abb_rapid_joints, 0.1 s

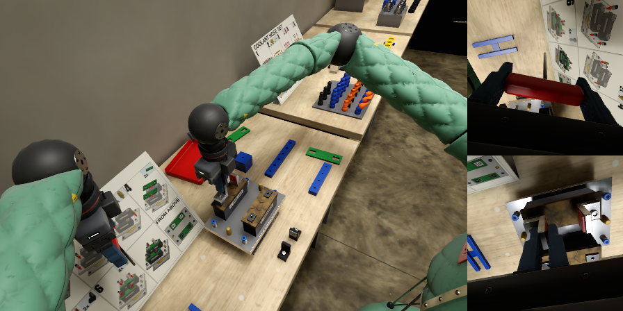R joints 109 22 -94 102 -73 89 -100, 700 76 187, 0 0 -100, -2 -100 0, 10. L joints 135 51 -123 99 -63 90 105, 755 349 280, 0 0 -100, 91 -42 0, 83. Torso joints 481. Base. Camera 376 408 738, 45 -56 -70, -83 -54 -11
T_ROB_R: MoveAbsJ [108.9,22.0,-93.9,101.8,-72.9,89.2,-100.0], vmax, fine, tool0;
T_ROB_R: g_MoveTo 9.8;
T_ROB_L: MoveAbsJ [135.3,51.1,-122.8,99.3,-63.4,90.2,105.4], vmax, fine, tool0;
T_ROB_L: g_MoveTo 83.1;
Set_torso [480.6];
Set_base [0.0,0.0,0.0];

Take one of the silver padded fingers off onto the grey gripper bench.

T_ROB_R: MoveAbsJ [109.0,22.1,-93.8,101.6,-72.8,89.4,-100.1], vmax, fine, tool0;
T_ROB_R: g_MoveTo 0.0;
T_ROB_L: g_MoveTo 60.1;
Set_base [0.0,0.1,0.0];
